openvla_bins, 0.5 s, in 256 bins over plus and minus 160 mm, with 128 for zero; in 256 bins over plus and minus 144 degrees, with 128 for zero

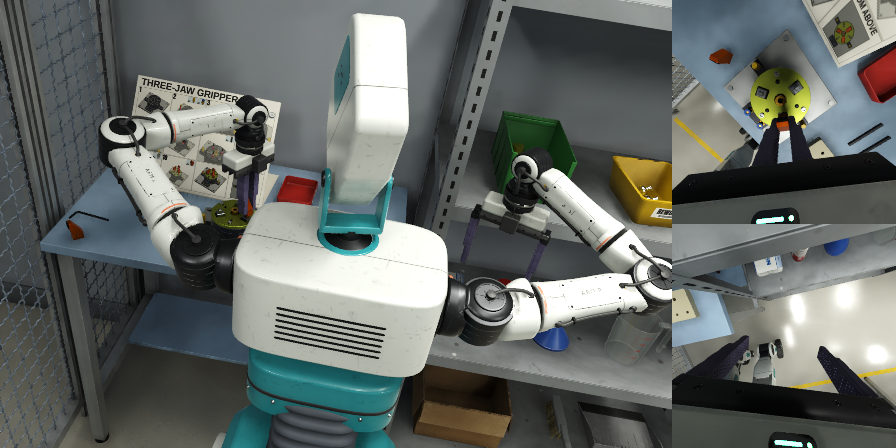R 349 95 1297, -12 81 58, 87 36 -32, 128. L -222 -43 1472, -13 80 58, 60 -40 69, 17. Base. Camera 969, 12 -81 -58

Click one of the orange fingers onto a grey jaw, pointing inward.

128 128 128 128 128 128 255 127 127 129 128 128 128 0 128 128 128
